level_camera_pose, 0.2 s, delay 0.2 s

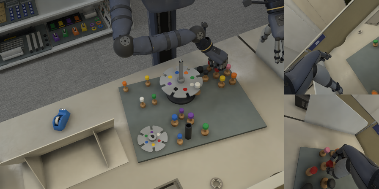R 256 968 925, 0 100 0, 95 0 -31, 11, tips 15 29 125, 15 67 125, 7 44 74, -10 40 66, -21 39 59. L 405 743 784, 0 100 0, -21 0 98, 96, tips 15 12 123, 21 -106 124, 4 -106 125, -13 -107 122, -28 -104 102. Camera 1045, -8 77 63, 99 10 0
R564742481500600500595500469011t500500500i500500500m500500500r500500500l500500500 L601686446500600500479500598096t500500500i500500500m500500500r500500500l500500500

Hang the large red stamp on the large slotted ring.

R558729470500600500595500469000t501514496i501488497m500500495r500500495l501501495
